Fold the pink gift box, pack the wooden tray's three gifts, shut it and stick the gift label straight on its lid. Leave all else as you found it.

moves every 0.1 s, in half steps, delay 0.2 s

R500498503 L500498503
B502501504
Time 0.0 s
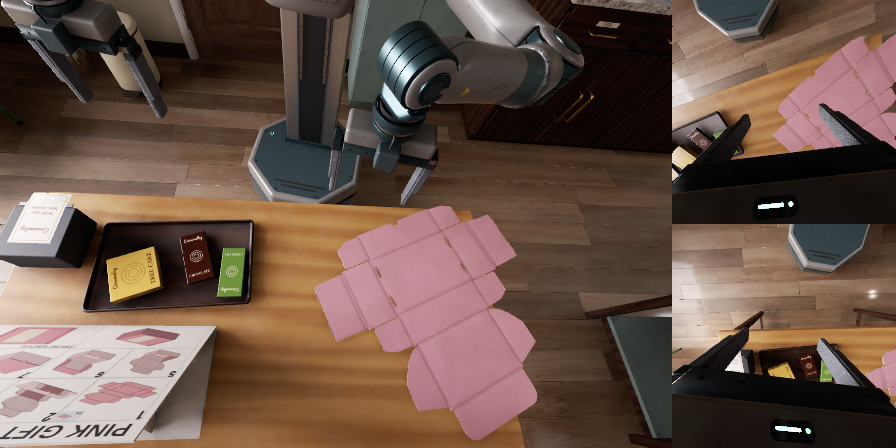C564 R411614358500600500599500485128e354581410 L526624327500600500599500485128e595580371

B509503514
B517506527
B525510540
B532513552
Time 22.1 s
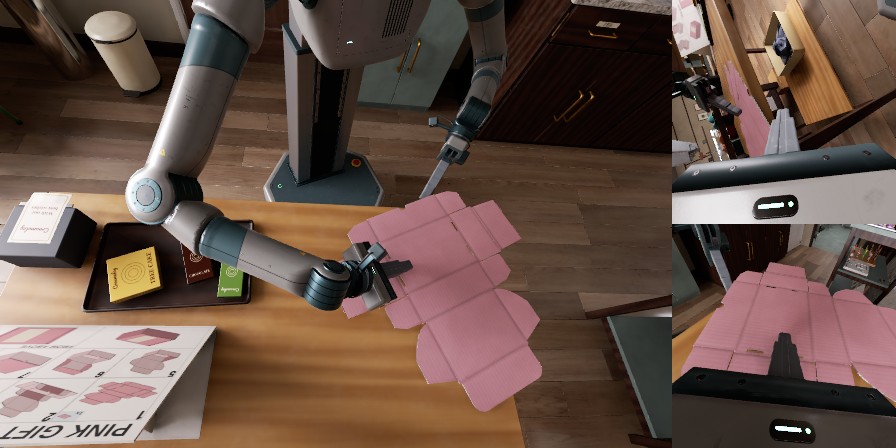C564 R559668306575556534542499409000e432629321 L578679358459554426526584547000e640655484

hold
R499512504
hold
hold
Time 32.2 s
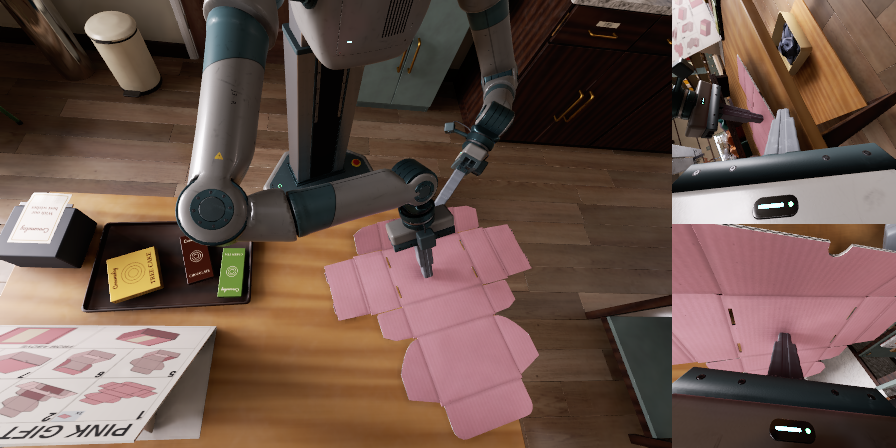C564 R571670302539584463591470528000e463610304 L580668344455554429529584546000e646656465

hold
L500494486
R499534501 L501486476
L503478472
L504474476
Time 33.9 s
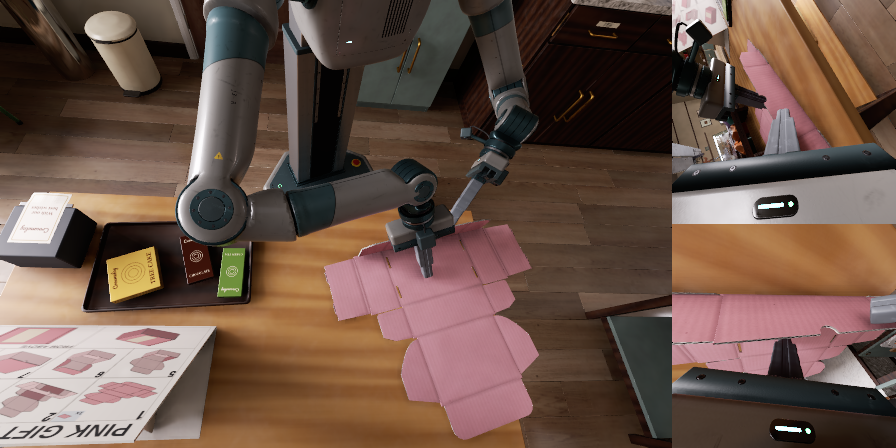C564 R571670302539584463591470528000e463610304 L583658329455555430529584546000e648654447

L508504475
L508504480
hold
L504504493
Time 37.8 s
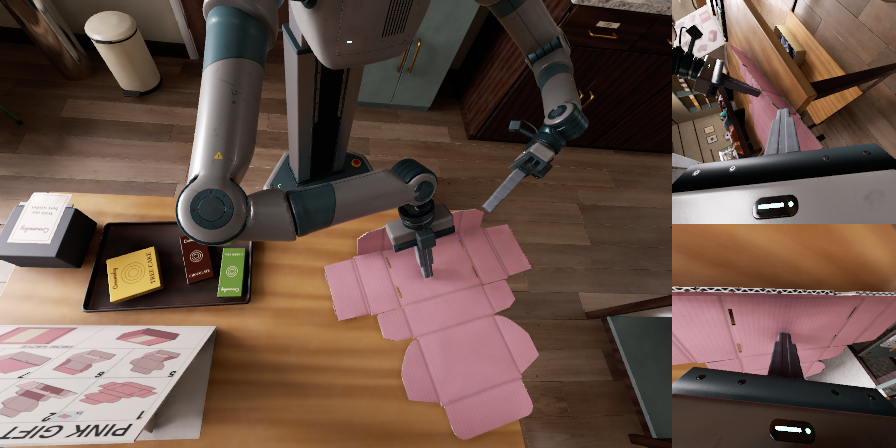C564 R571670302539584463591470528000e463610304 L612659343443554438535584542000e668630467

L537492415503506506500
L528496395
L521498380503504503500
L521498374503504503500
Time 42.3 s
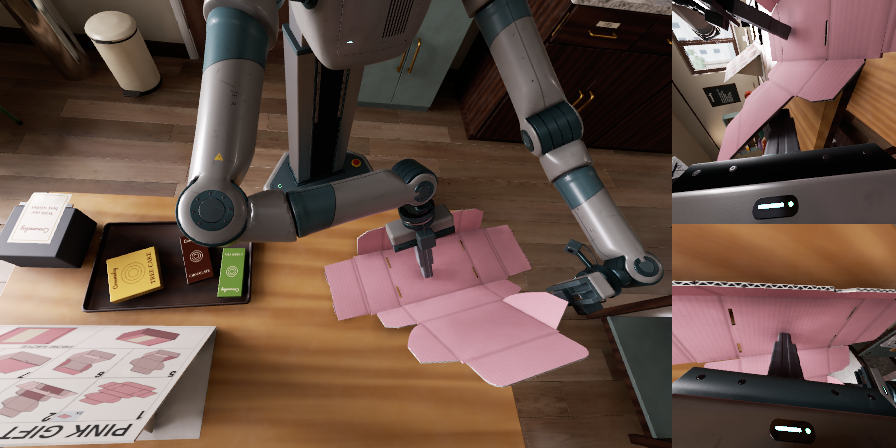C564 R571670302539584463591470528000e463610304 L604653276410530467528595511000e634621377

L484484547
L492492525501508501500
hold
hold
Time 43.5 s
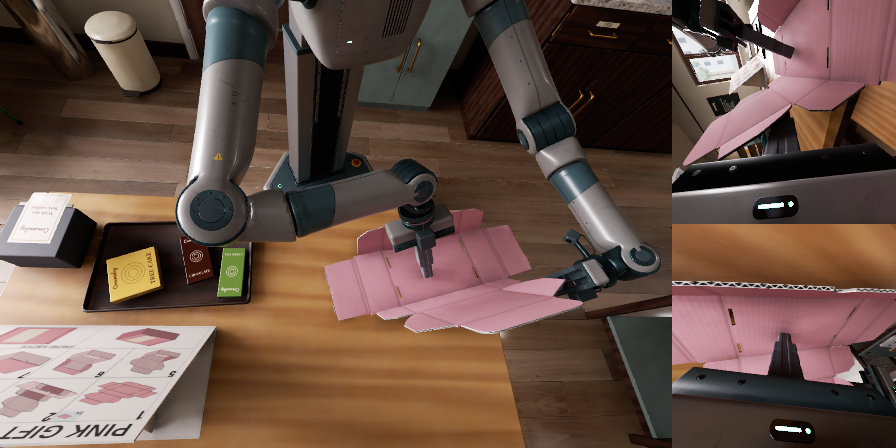C564 R571670302539584463591470528000e463610304 L602654281410530469528595511000e637627383

R467466496 L507538482500480500500
R442454490504504504500 L503522492
R421452486501502501500
R400470484
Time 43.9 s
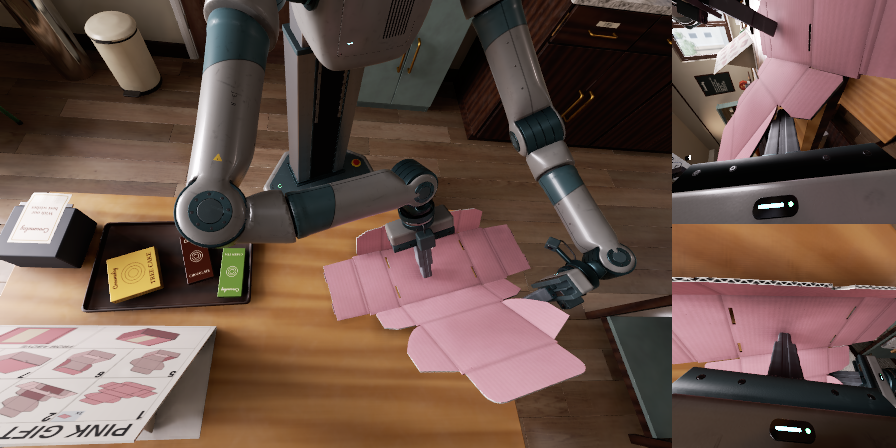C564 R569669302538585464592471527000e462609303 L604663275416531456527595516000e636632387

R387484477
R383492473
R383498473
R385504476 L500498503
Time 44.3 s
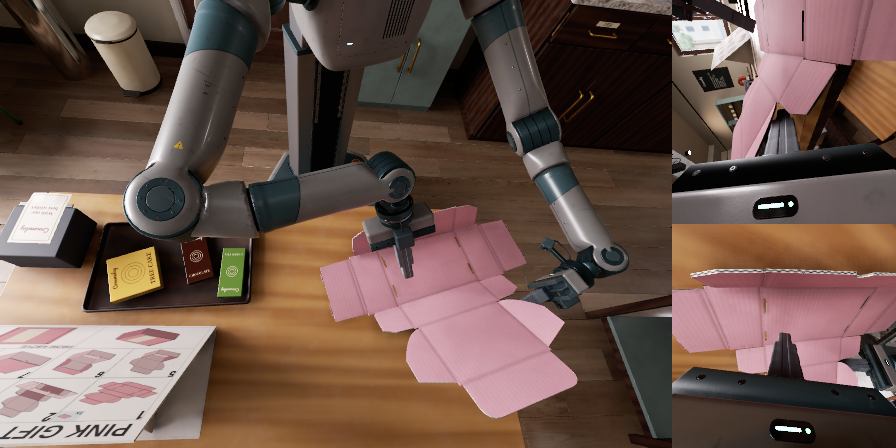C564 R554663299537586464592471526000e446603304 L604664275417531454527595516000e636634388

R388514476
R400530482
R414542487
R445534493
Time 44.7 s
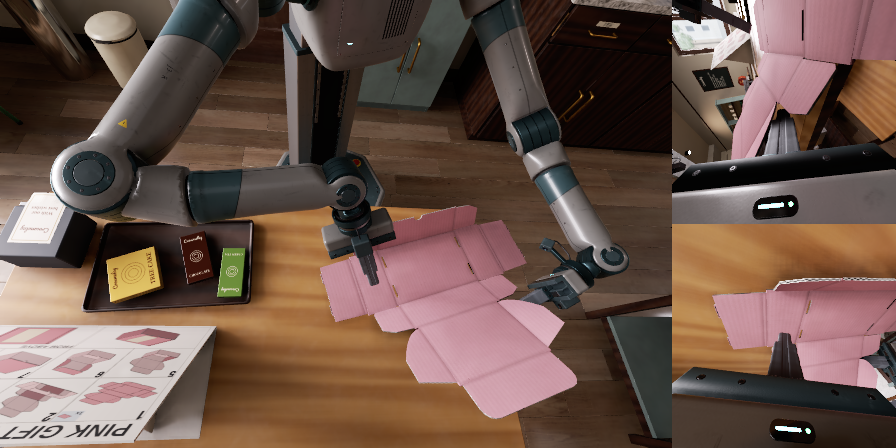C564 R534663294537586465592471526000e425599310 L604664275417531453527595516000e636634388

R472520497
hold
hold
hold
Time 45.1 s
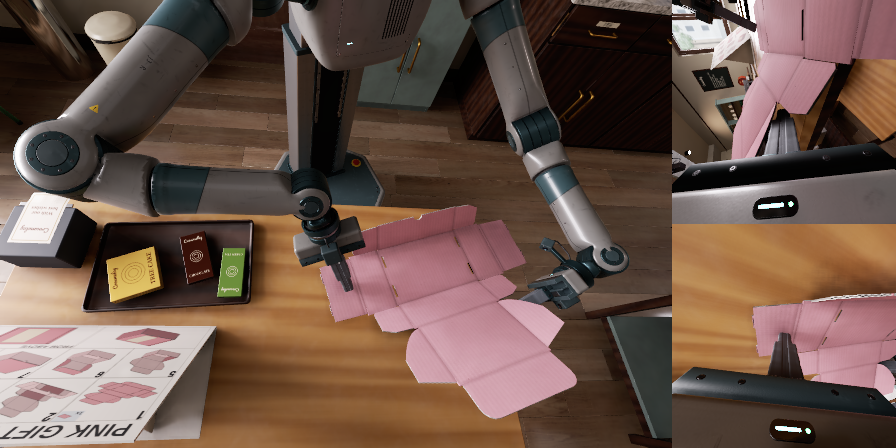C564 R523669292537586465592471526000e414599316 L604664275417531453527595516000e636634388

R500498503
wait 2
R503498503 L499496504
hold
R503498503
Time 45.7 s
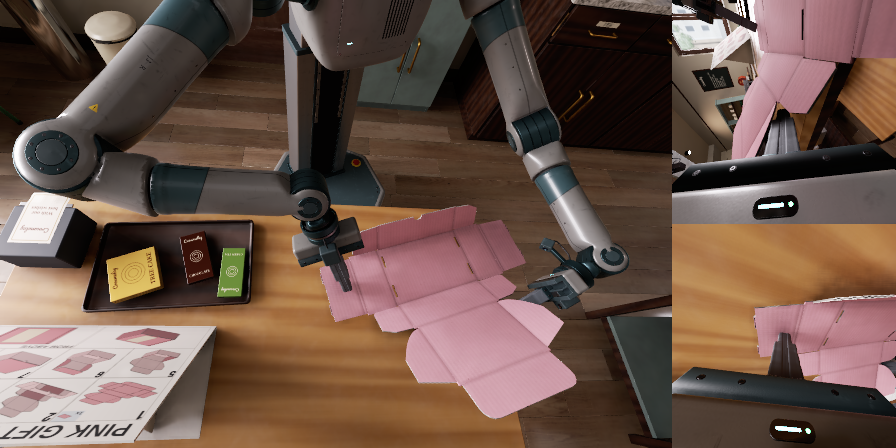C564 R523669292537586465592471526000e414599316 L604664275417531453527595516000e636634388

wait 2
R500500503
R500506503
R500512503
R500516503
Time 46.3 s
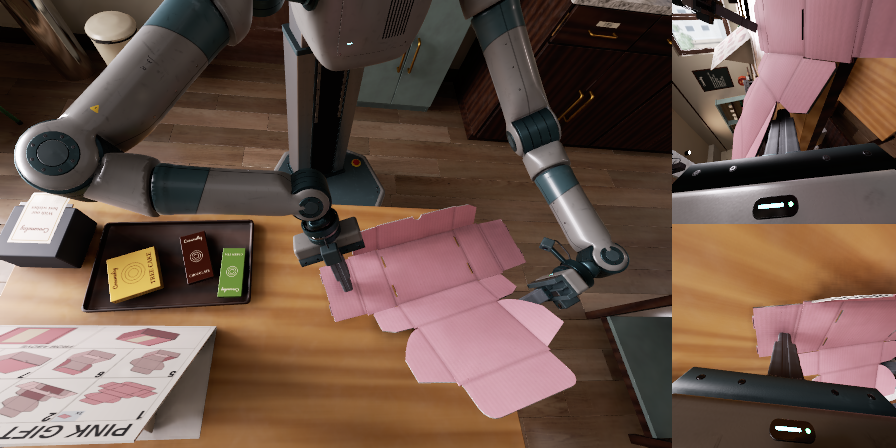C564 R523669292537586465592471526000e414599316 L604664275417531453527595516000e636634388

R500522503
R500526503
R500528503
R500530503
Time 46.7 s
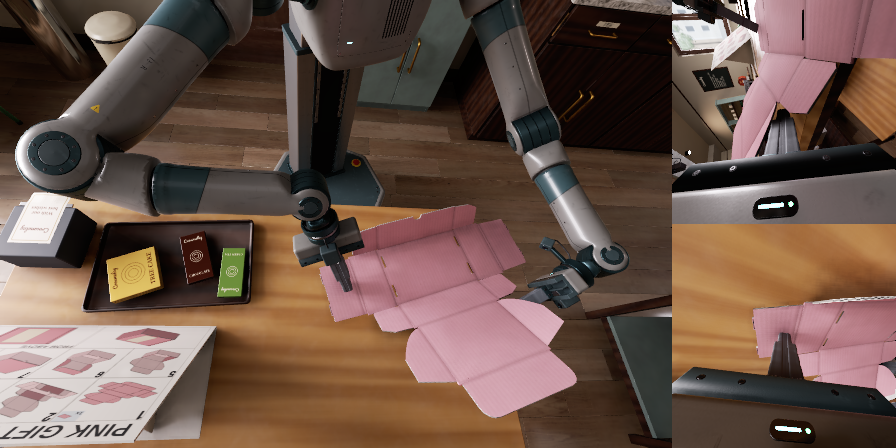C564 R523670292537585464592471527000e414600316 L604664275417531453527595516000e636634388

R500532503
R500534503
hold
hold
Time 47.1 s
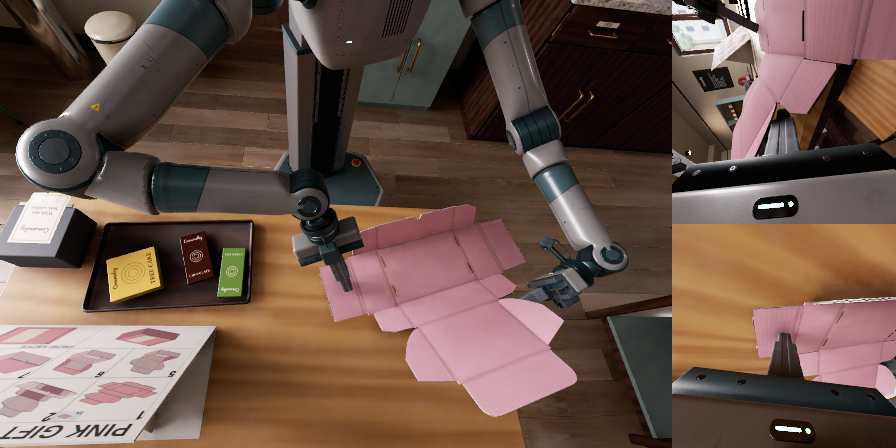C564 R523670292538585463592471527000e414600317 L604664275417531453527595516000e636634388

L492482517499508501500
L482466533499516501500
L473462541499526501500
L470470544500530503500
L467478547500532503500
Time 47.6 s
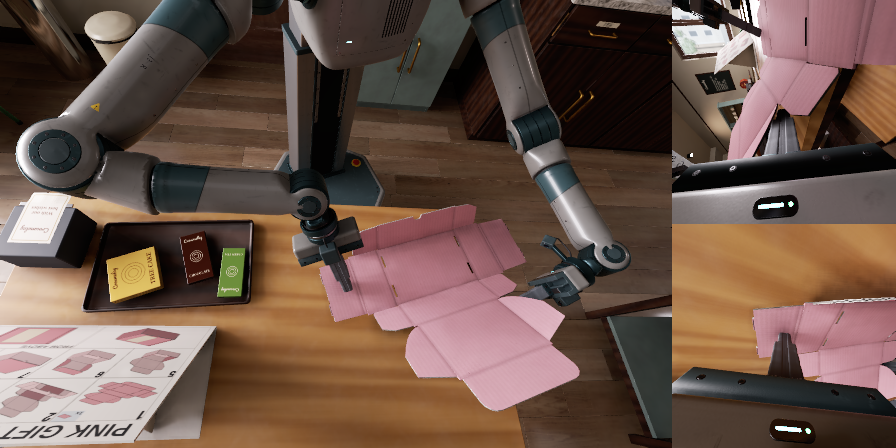C564 R523670292538585463592470527000e414600317 L602661278415530456527595514000e636634388

L466482551500532500500
L466486551501530496500
L466492548503526492500
L467496541503520486500
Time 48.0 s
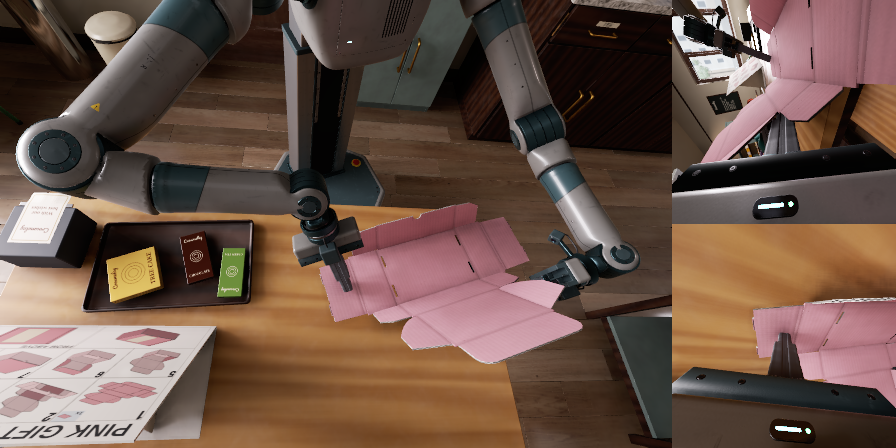C564 R523670292538585463592471527000e414600317 L597657285409529472528596509000e636631386

L469500537504512482500
L472502534506504477500
L473504533507496473500
L479506533507490470500e540510548
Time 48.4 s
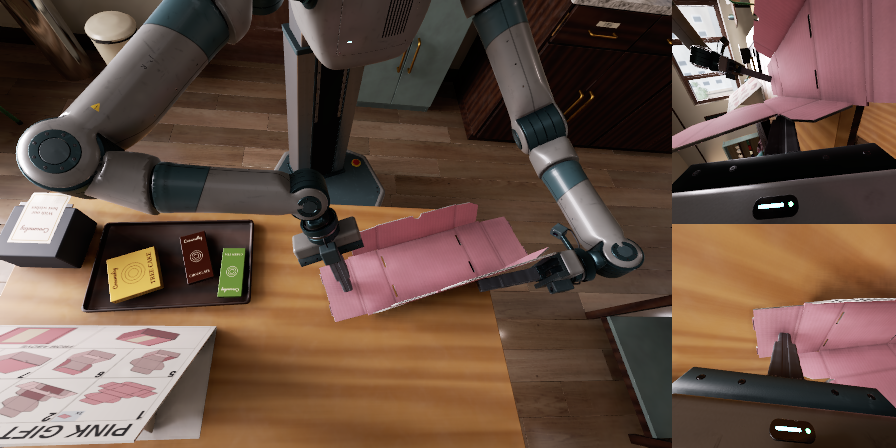C564 R523670292538585463592471527000e414600317 L592656293408536483536593507000e638631387

R499534501 L480508534507486467500
L483510534507484470500
L486512534508484472500
L486516531508486475500
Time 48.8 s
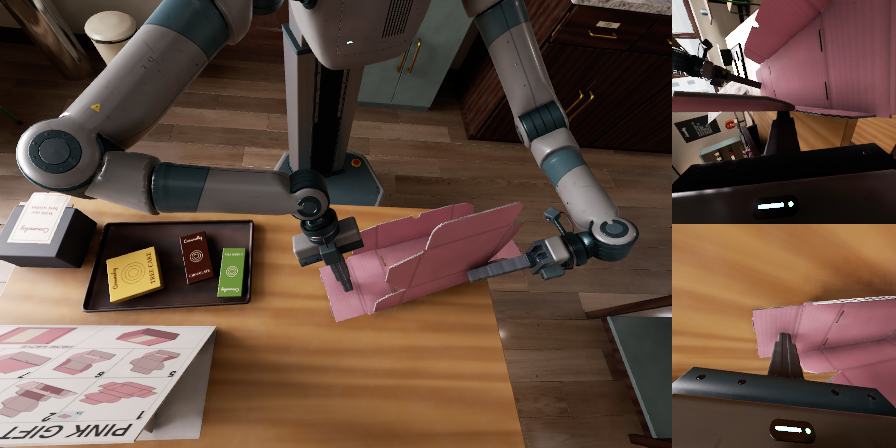C564 R523670292538585463592470527000e414600317 L588657298417552481551585512000e644633395

L487518530508490477500
L489522525507494482500
L492524523506498486500
L493524518
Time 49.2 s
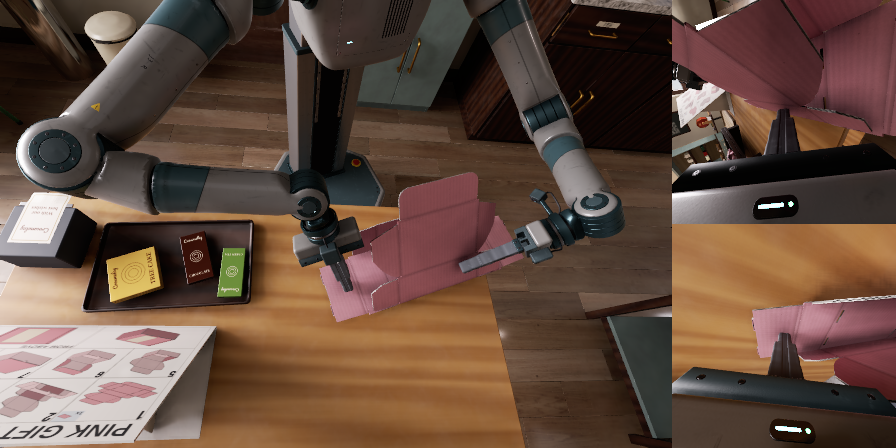C564 R523670292539585464591470527000e414600317 L586659303428566477562575521000e648633400

L493526518
L494524514
hold
hold
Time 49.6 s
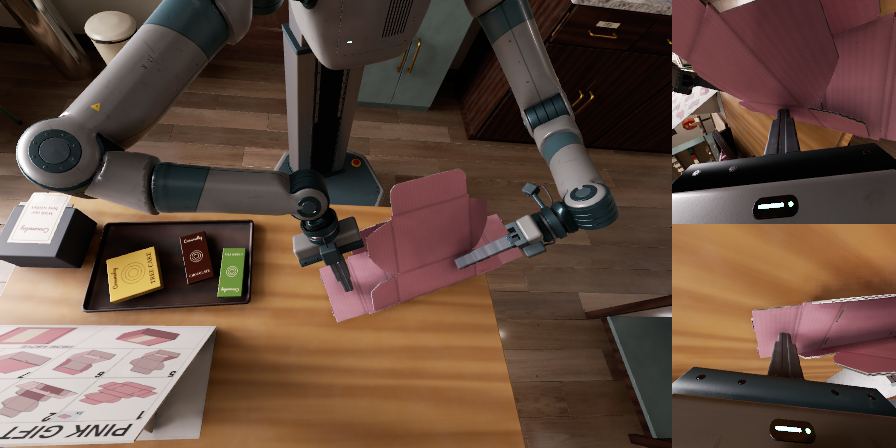C564 R523670292539585464591470527000e414600317 L586661306433570476566571522000e650633402

hold
hold
hold
hold
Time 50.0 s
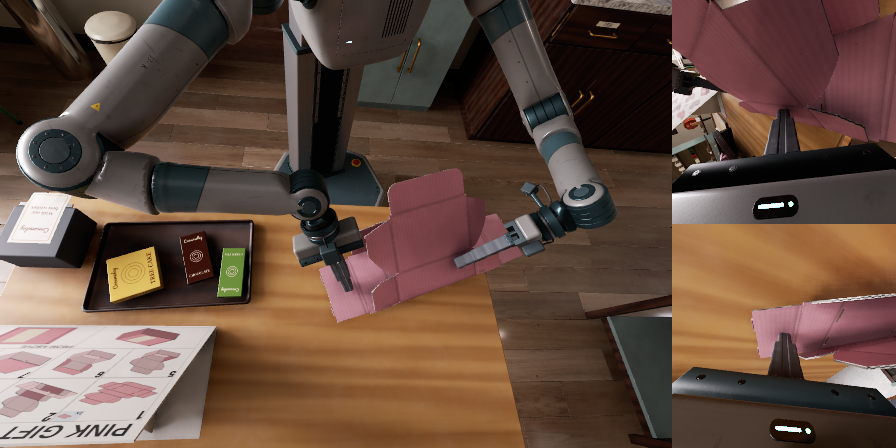C564 R523670292539585464591470527000e414600317 L585661306432570476566572522000e650633402

hold
hold
hold
hold
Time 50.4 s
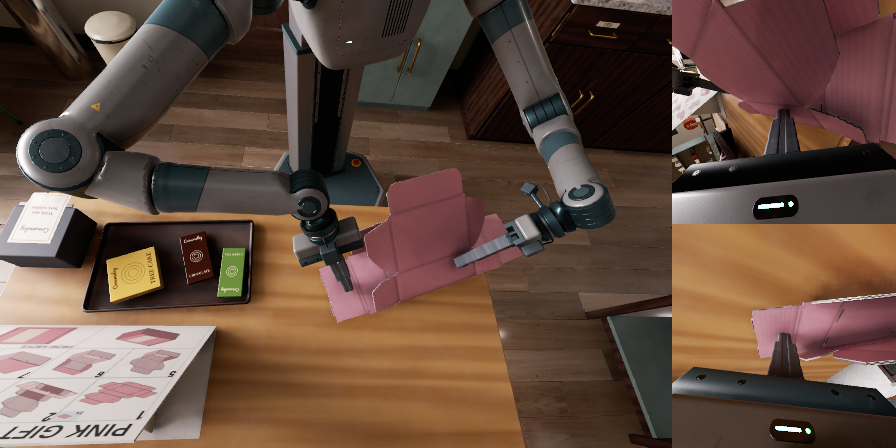C564 R523670292539585464591470527000e414600317 L585661306432570476566572522000e650634402

hold
hold
hold
hold
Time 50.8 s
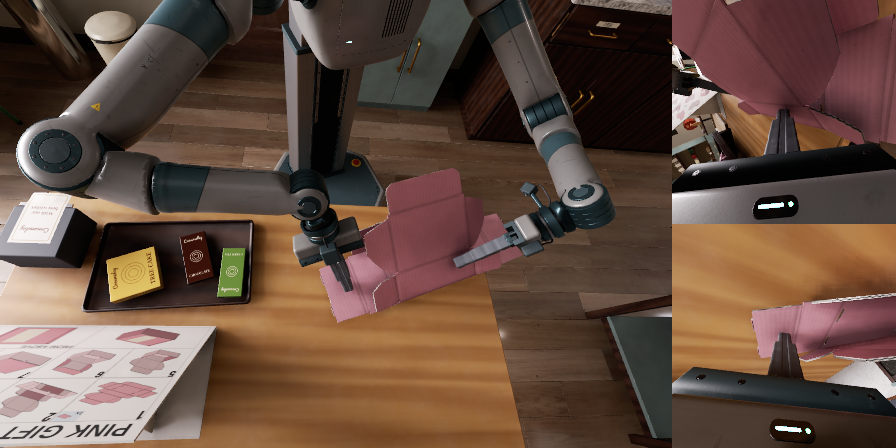C564 R523670292539585463591470527000e414600317 L585662306432570477566572522000e650634402

hold
hold
hold
hold
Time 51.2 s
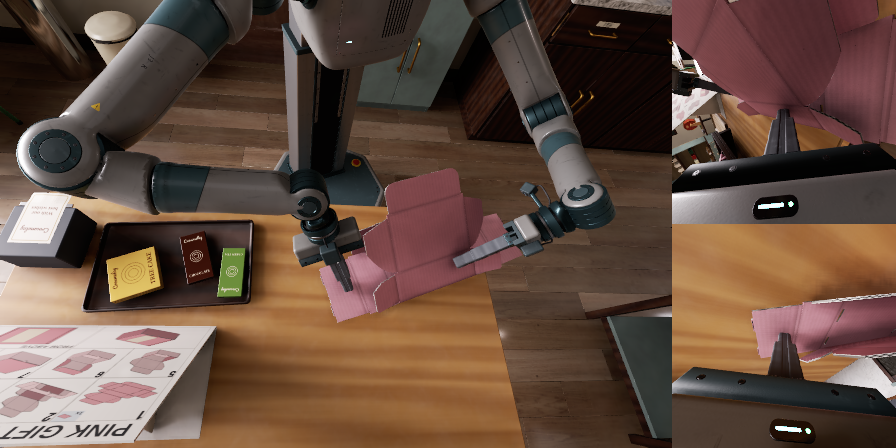C564 R523670292539585463591470527000e414600317 L585662306432570477566572522000e650634402

hold
hold
hold
hold
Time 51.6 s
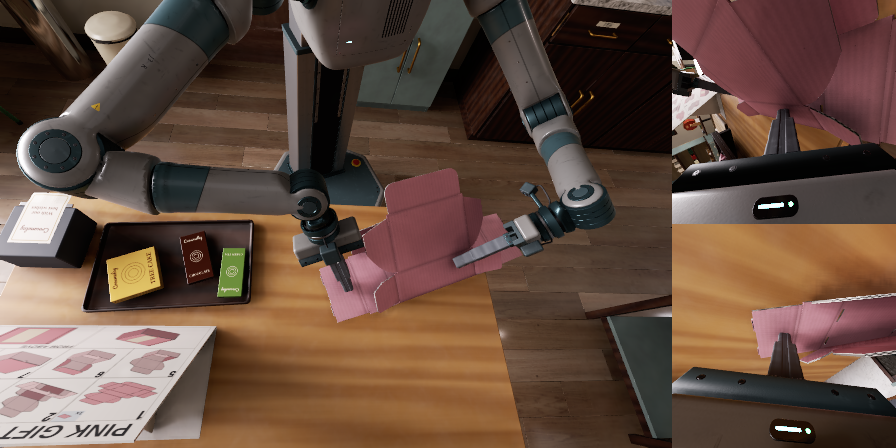C564 R523670292539585463591470527000e414600317 L585662306432570477566572522000e650634402

hold
hold
hold
hold
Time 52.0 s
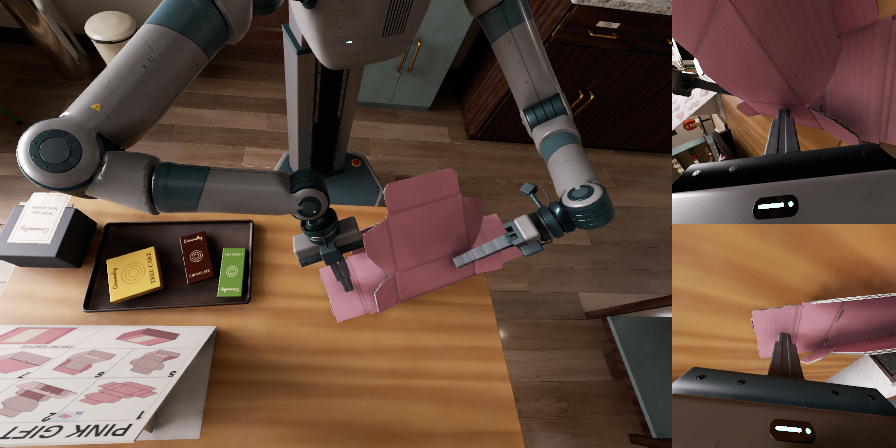C564 R523670292539585463591470527000e414600317 L585662307432570477566571522000e650634402

hold
hold
L504496499501498501500
L511478489500494506500
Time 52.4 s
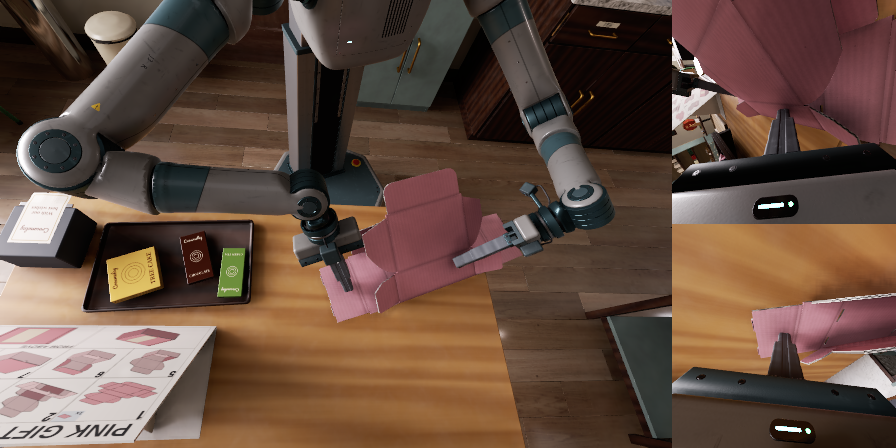C564 R523670292539585463591470527000e414600317 L585662307432570477566571522000e650634402

L520470477497498511500
L528470466494504517500
L538478459494510523500
L545490458493514527500
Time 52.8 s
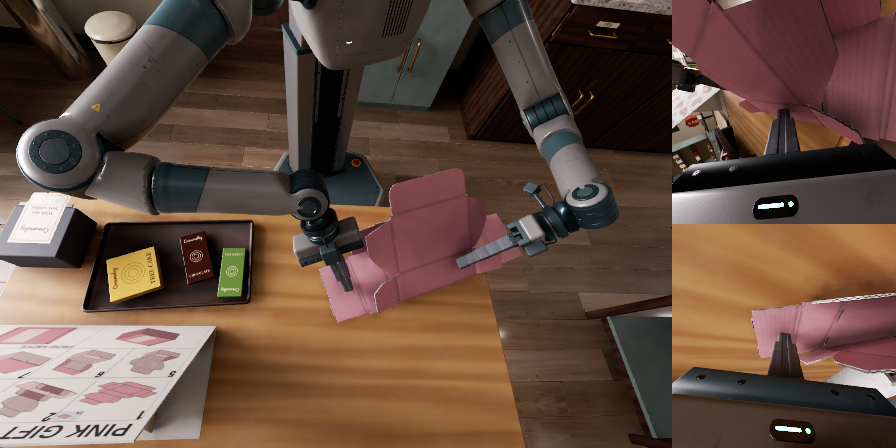C564 R523670292539585464591470527000e414600317 L586659305431568476564573523000e650633402

L559502458492512528500
L571516460492510525500
L586528467494504517500
L595536476
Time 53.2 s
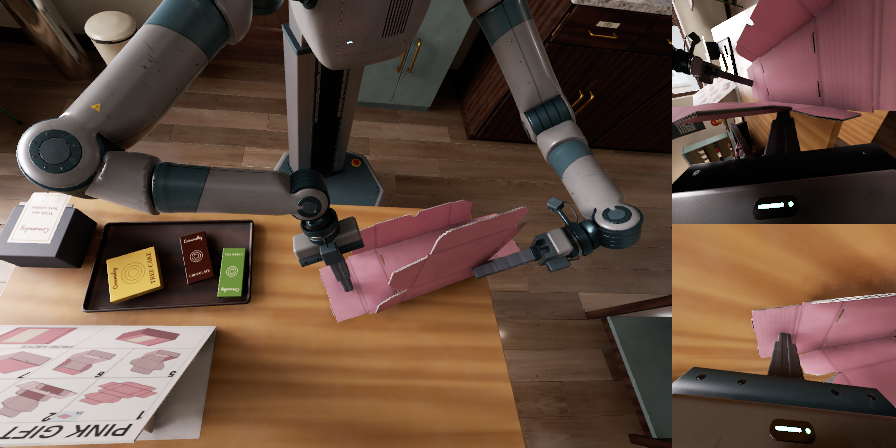C564 R523670292538585464592470527000e414600317 L594657298420556479553583516000e647631397

L595538490
L585536503501500496500
L558524507
L530512504
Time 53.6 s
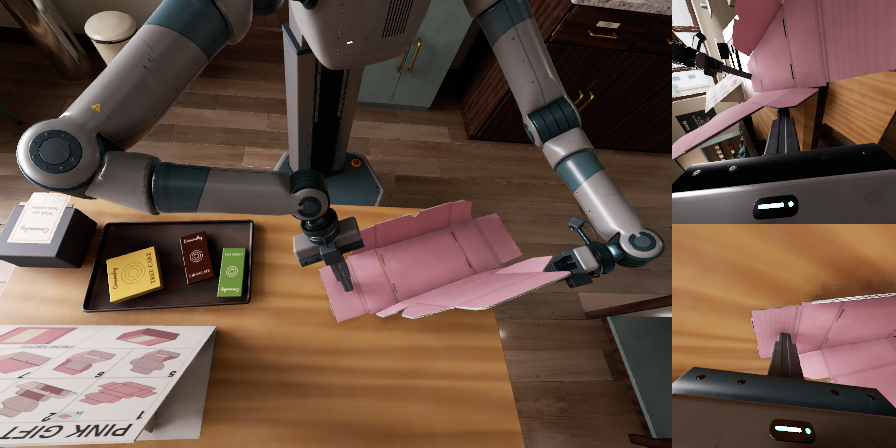C564 R523670292538585464592470527000e414600317 L609662294415548479547588512000e644627390

hold
hold
hold
hold
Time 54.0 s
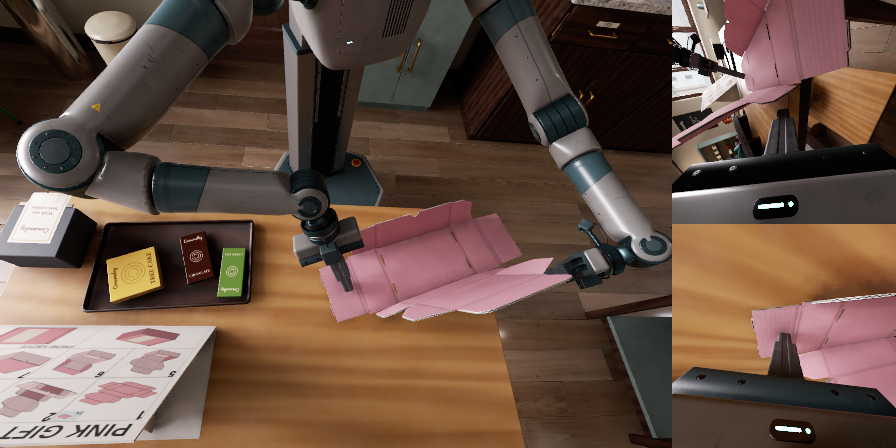C564 R523670292538585463592470527000e414600317 L617665295416550479548587513000e645624388

hold
L500502497
L500504494
hold
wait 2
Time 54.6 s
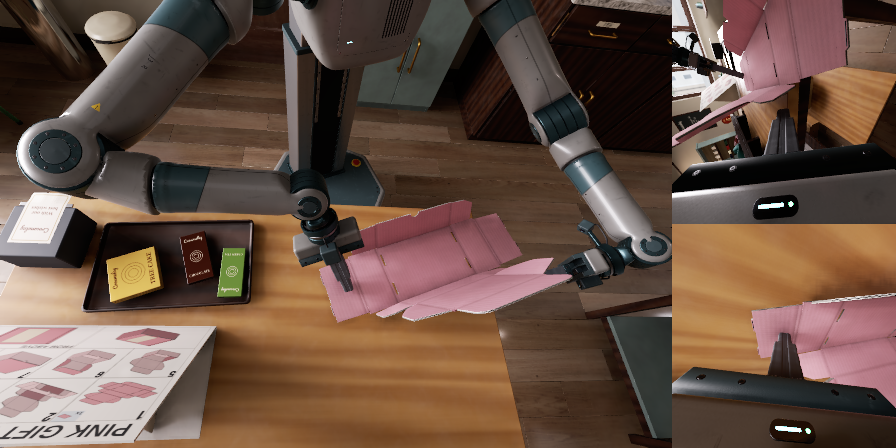C564 R523670292538585463592470527000e414600317 L617665294416550479549586513000e645624388

L496502516500498500500
L493504533
L492504545500498500500
L490500547e527530561
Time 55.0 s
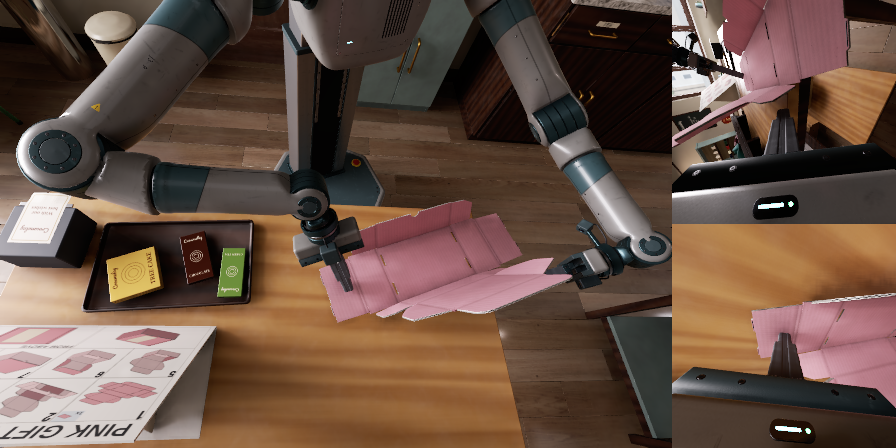C564 R523670292539585464591470527000e414600317 L616666295416550479549586513000e645624388

L487496544500500500500
L484494544500500497500
L482494541501498496500
L480496540503496494500
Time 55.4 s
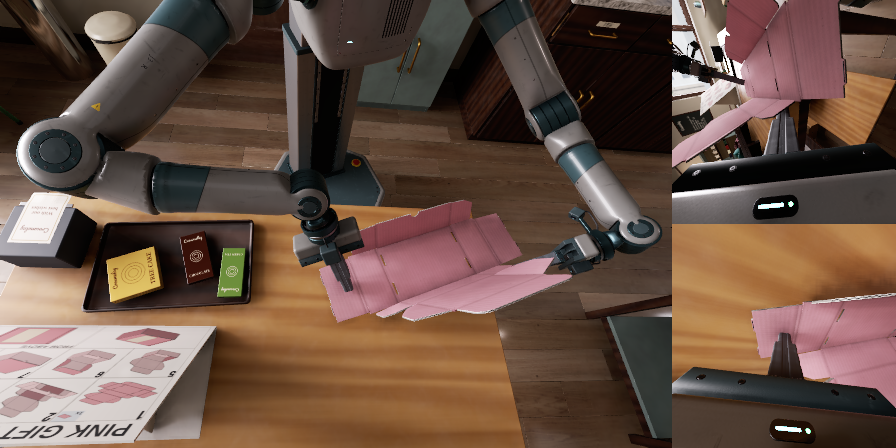C564 R523670292538585463592470527000e414600317 L615666303417551478549586514000e650630399

L476498535501494496500
L472496531501492496500
L467494524501488496500
L463490517501486496500
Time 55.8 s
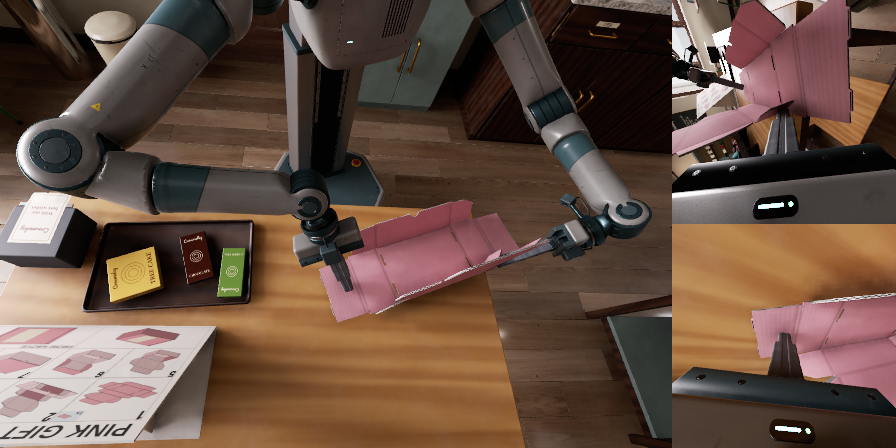C564 R523670292538585463592470527000e414600317 L611665310419554476552584516000e653634408

L460490511503482494500
L458490506504480496500
L455490500504478496500
L455492497503478497500
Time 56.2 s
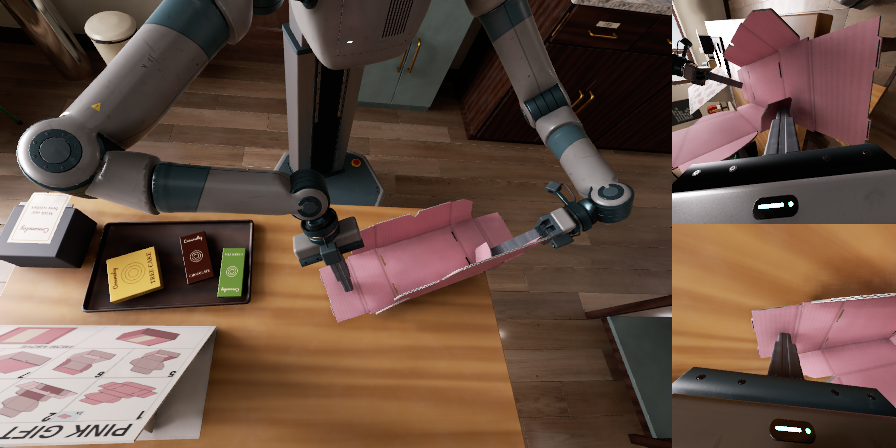C564 R523670292538585463592470527000e414600317 L605664313424557469553582522000e655637416

L456492493501480496500
L460494489501482496500
L466496486503484497500
L469500483503486497500
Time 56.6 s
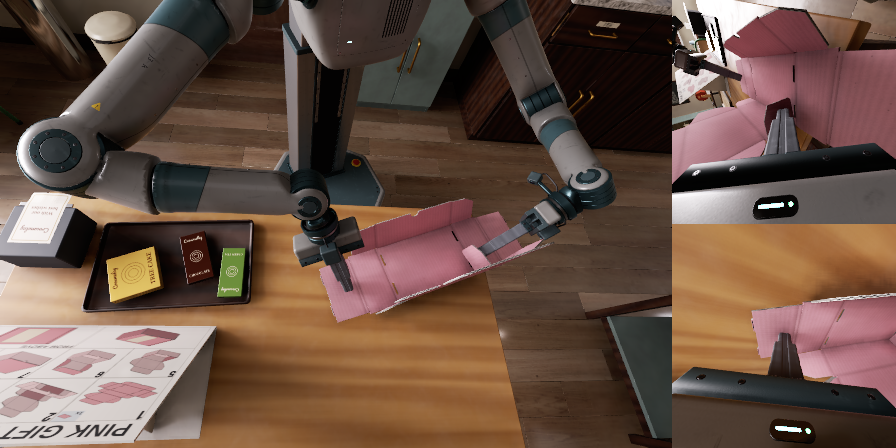C564 R523670292538585463592470527000e414600317 L598662312430560461552580530000e656639421

L476500482503490497500
L480500483501492499500
L487500487
hold
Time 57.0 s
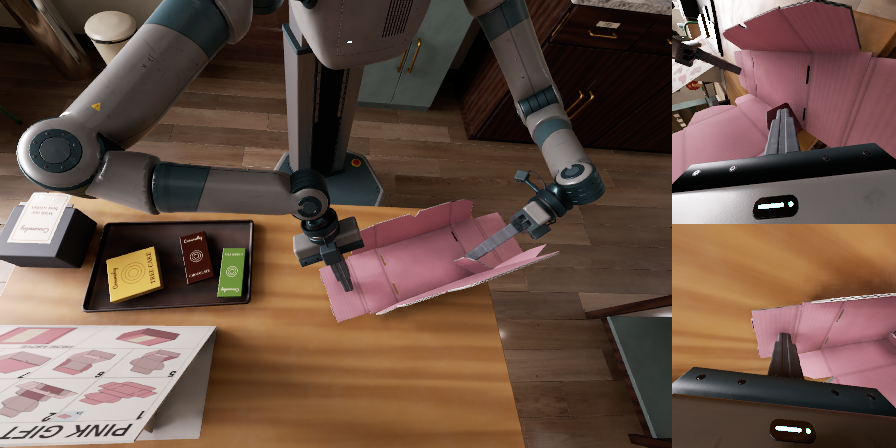C564 R523670292538585463592470527000e414600317 L594662309435562456551579535000e654640420

hold
hold
hold
L508480523499494501500e521490527
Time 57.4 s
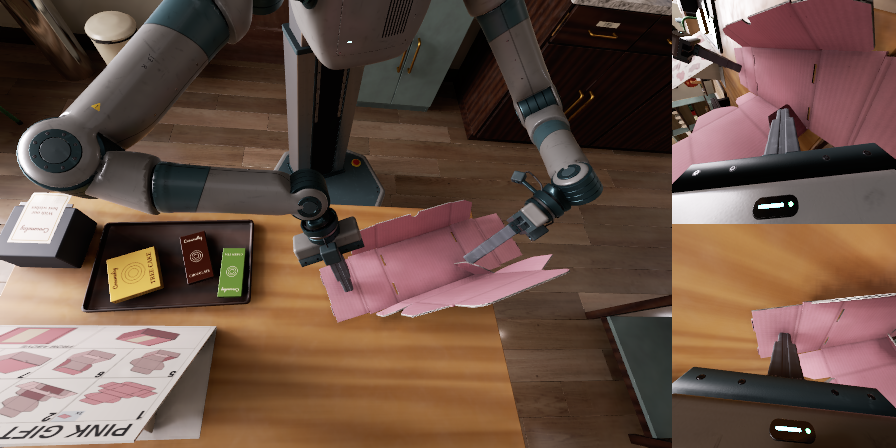C564 R523670292538585463592470527000e414600317 L592662308435562455550579536000e653640419

L518458549499490501500
L520448571497484503500
L513450581497482503500
L494456585496480504500
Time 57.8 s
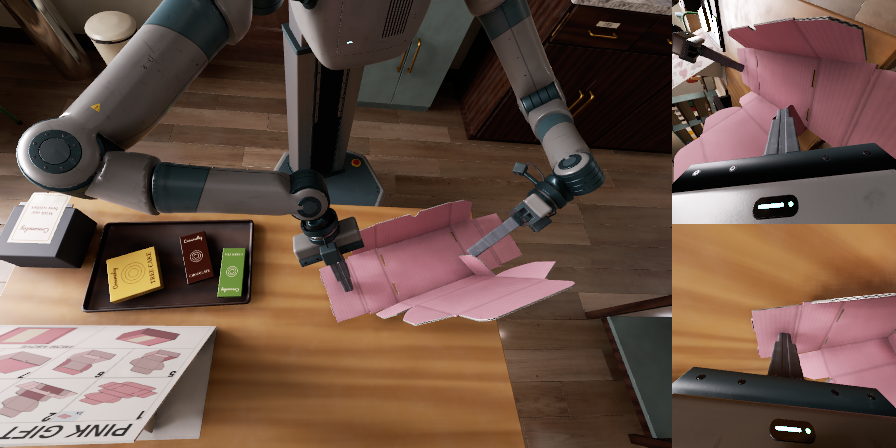C564 R523670292538585464592470527000e414600317 L594658313437561452548579538000e656639423

L480464588496480504500
L467474589497480506500
L460484588499480504500
L450496586496482504500
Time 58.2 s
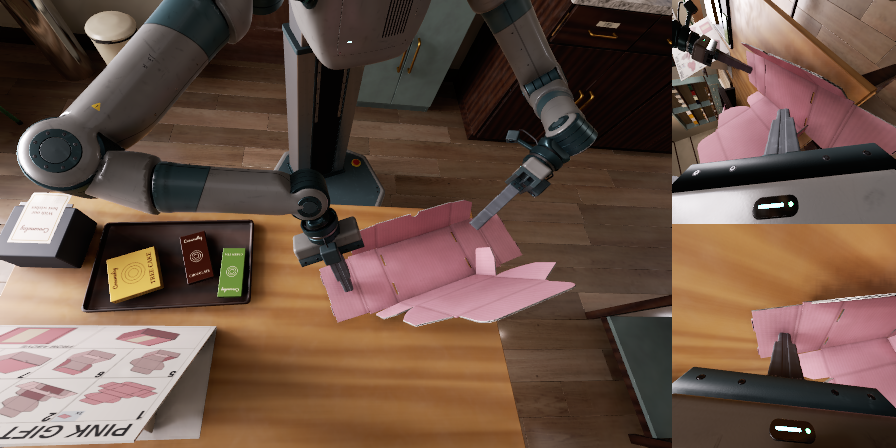C564 R523670292538585463592470527000e414600317 L594651328442559443542581541000e662638438

L443506582496482504500
L439520569497484503500
L438532551499484501500
L436552527500484500500
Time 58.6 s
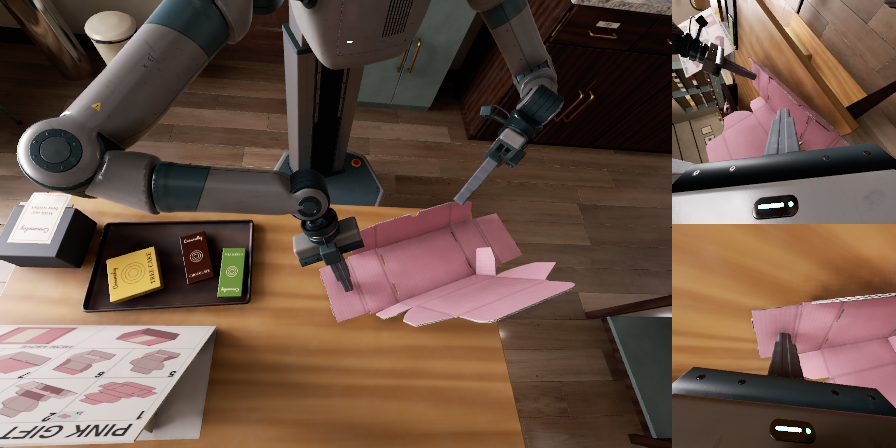C564 R523670292538585463592470527000e414600317 L585650342448556436535583544000e661641452

L439566507504486499500
L458554497504490499500
hold
L493512499501498499500
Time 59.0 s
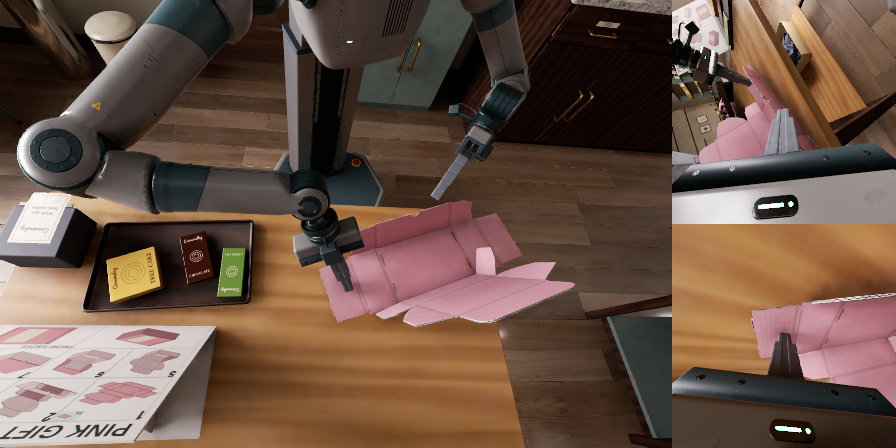C564 R523670292538585463592470527000e414600317 L575659347454557432531582547000e651652458

hold
hold
hold
L499500473
L496500451
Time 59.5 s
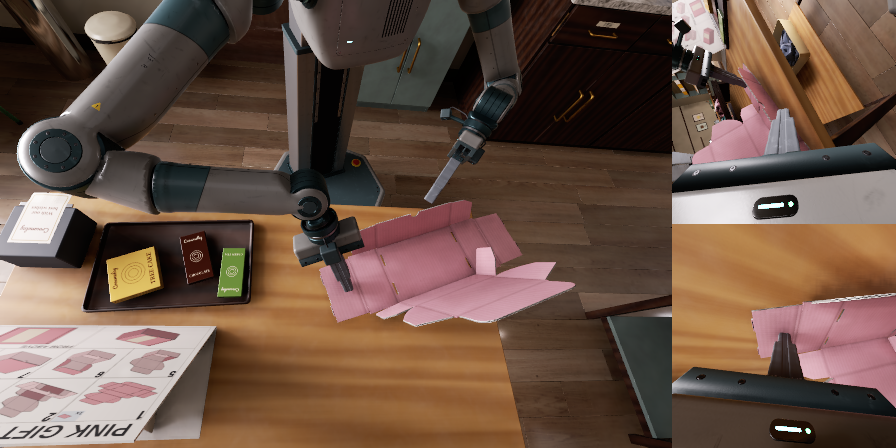C564 R523670292538585463592470527000e414600317 L573661347455558432531582548000e647655458

L499492442
L504484451
L511480458
L513480459
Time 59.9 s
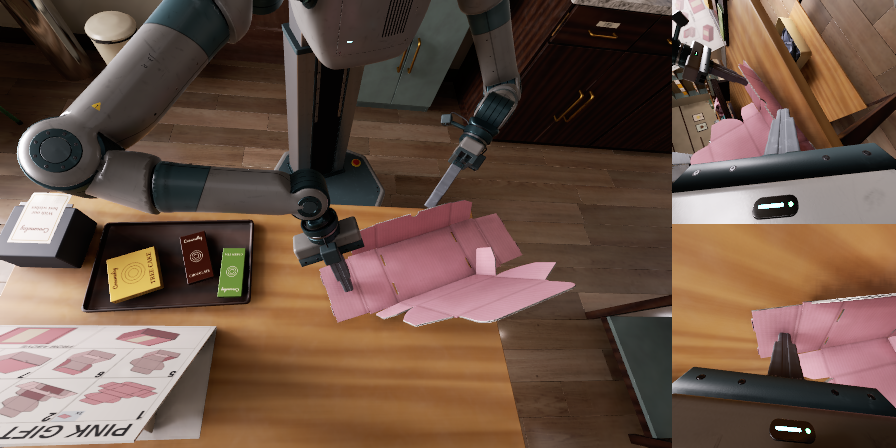C564 R523670292538585463592470527000e414600317 L573661341455558432531582548000e646657452

L514484458503500497500
L514488458507500496500
L516496459510500493500
L517502460511498492500
